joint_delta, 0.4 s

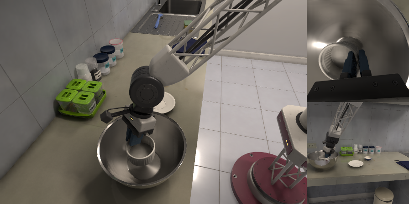R joints -29 15 24 90 18 34 145, 805 464 94, 19 29 -94, 77 -63 -4, 11. Camera 638 800 592, 21 -71 -68, -97 -26 -2

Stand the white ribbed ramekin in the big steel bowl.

R498514517503518468481489
